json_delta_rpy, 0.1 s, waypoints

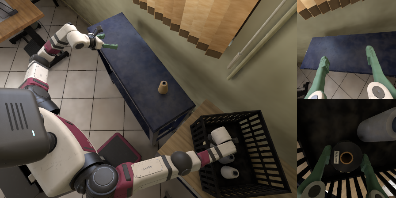R 560 -458 989, 9 -20 -98, -91 -42 0, 79. L 535 355 1189, 76 1 -64, 2 -100 0, 100. Camera 240 -268 1915, 26 27 -93, 70 -71 -1

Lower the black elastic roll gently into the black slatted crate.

{"right": {"position": {"x": -0.1, "y": 0.1, "z": -0.2}, "rotation": {"roll": 0.0, "pitch": -0.1, "yaw": 0.5}, "grip": 1.00}, "left": {"position": {"x": -0.1, "y": 0.0, "z": -0.4}}}
